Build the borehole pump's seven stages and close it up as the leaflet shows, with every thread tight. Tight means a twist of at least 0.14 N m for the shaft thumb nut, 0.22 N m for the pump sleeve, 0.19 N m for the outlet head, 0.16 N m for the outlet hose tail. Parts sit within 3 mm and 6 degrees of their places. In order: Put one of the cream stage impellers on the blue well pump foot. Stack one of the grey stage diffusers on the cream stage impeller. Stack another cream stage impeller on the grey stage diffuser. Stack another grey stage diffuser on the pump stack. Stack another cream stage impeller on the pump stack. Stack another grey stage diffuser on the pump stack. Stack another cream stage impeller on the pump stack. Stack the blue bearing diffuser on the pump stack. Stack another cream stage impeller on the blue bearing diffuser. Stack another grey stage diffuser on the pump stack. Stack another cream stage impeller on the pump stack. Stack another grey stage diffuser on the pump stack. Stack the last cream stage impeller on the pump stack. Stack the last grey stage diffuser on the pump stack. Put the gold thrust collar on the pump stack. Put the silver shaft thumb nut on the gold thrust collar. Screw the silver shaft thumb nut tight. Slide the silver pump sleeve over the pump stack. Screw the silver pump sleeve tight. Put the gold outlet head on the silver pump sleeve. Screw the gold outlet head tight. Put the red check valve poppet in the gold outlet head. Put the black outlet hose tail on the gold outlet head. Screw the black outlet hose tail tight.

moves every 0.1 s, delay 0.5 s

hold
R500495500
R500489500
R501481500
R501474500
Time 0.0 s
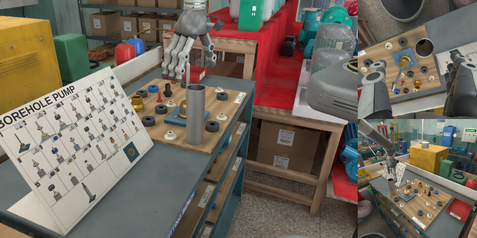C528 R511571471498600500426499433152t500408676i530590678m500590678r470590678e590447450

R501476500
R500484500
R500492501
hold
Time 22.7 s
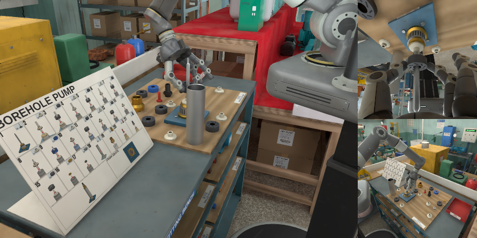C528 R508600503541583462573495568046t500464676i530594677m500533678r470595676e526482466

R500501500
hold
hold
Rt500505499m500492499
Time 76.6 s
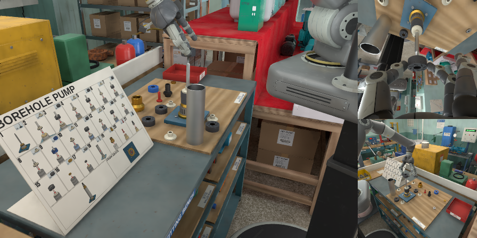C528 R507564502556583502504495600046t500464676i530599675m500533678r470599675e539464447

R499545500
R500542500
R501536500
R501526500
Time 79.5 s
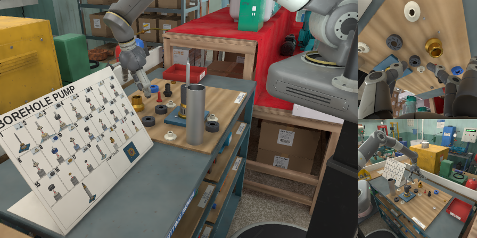C528 R463607511519597516451495587046t500464676i530624657m500533678r470624657e521488457

R496515495t500504499i500498501m500494499r500496503
R500508498t500501500i500500499m500499500r500500501
Rt500505499i500499500m500494499r500498502
Rt500501500i500504496m500499500r500502499
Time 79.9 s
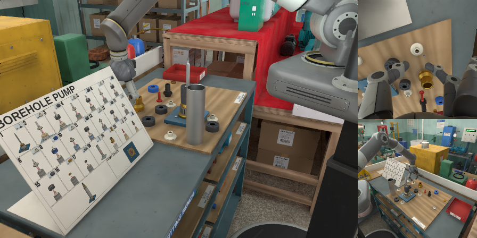C528 R447616499499600507426494568038t500468676i530624657m500529678r470625656e521489462

Rt500504499i500503497m500494499r500497503
Rt500499501i500505496m500503501r500501499
Rm500503501
hold
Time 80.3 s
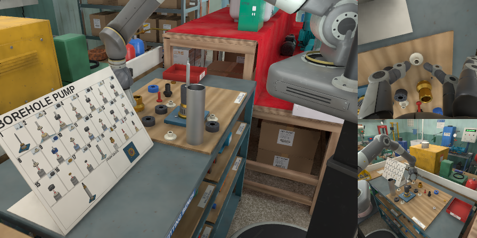C528 R445622497496600505424494565032t500471675i530620661m500526677r470623658e520493464

Ri500504496
R500501500
R500504500
R500507500i500504496
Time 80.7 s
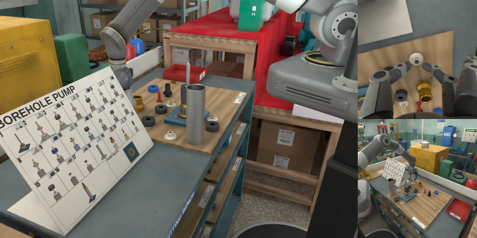C528 R445622497495600505424494565028t500473675i530620662m500524677r470623659e520493464

R500510500
R501512500
R501510500
R500505500
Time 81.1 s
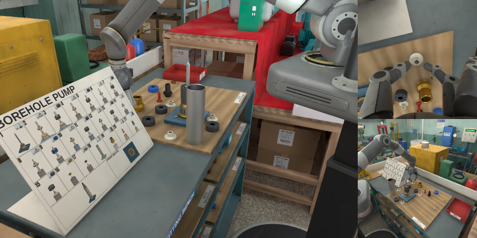C528 R445622497495600505424494565031t500472676i530622659m500526678r470624657e520493464

R500501500
R500500500
R500500500
hold
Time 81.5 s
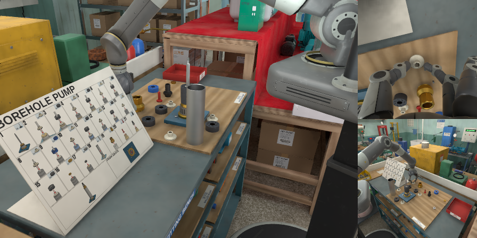C528 R445627497496600505424494565031t500472676i530622660m500526678r470624657e519496465

hold
R500500500500499500500t500505500i500503497m500496500
hold
Rt500505500m500496500
Rt500505500m500496500
Rt500505500m500496500
Rt500501500m500499500
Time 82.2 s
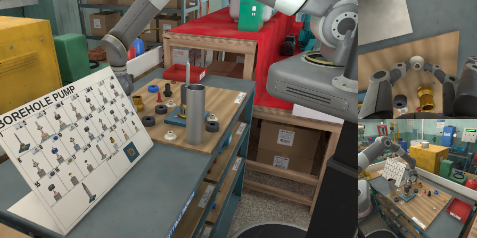C528 R445627497495600505424494565031t500472676i530622660m500526678r470624657e518497465

Rt500503498i500503498m500495498r500498502
Rt500504498i500499500m500493497r500493506
Ri500497502r500493506
Ri500493505r500492506
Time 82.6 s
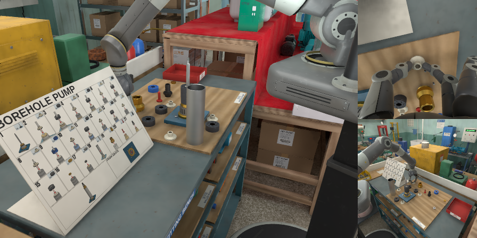C528 R445628497495600504424494564022t500477676i530621661m500522678r470624657e518497465

Ri500492506r500493505
Ri500493505r500494504
R500499500i500493505r500494504
R500490500r500495504
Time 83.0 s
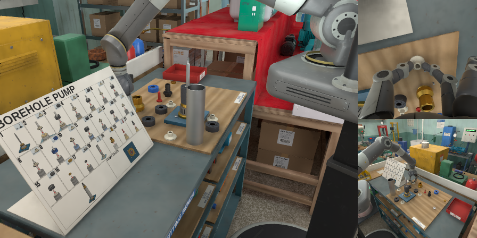C528 R445627497495600505424494564018t500479675i530621660m500520677r470622659e518497465

R500477500t500504499i500495503m500495499r500495503
R500460500i500494504m500493498r500494503e510477492
R501448500i500492504r500495503
R502442499i500493504r500492504
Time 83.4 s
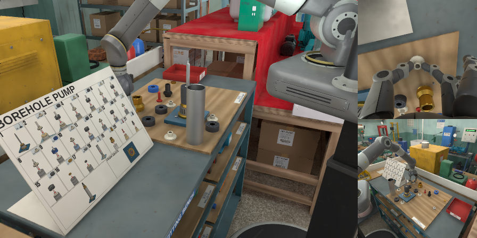C528 R445627497495600505424493564017t500479675i530613666m500520677r470613666e518496465

R505441500t500505499i500494503r500492504
R514444501500498499500i500495502m500494499
R524449503500496499500
R536458504500494499500
